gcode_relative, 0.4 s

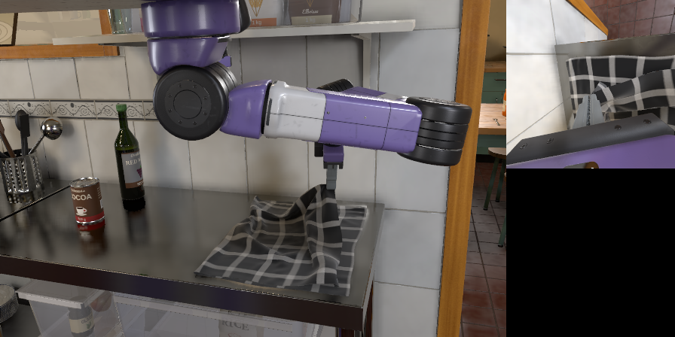R 739 239 997, 20 34 -92, -50 -77 -39, 2. Camera 56 -740 1416, 41 86 -30, 90 -44 -5

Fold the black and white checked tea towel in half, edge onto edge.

G91 G1 X0.0 Y0.0 Z0.0 A0.0 B0.0 C0.0 S4.5
